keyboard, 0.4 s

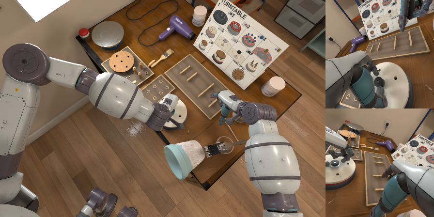R 252 828 297, -17 98 -4, -21 0 98, 85, tips 21 -14 152, 21 130 153, 9 54 93. L 31 880 305, 2 100 -1, -31 -1 -95, 23, tips 24 -28 133, 25 -89 136, 9 -54 92. Base. Camera 1695, -1 94 34, 100 1 0

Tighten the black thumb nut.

L> a2 s3 q41 x1
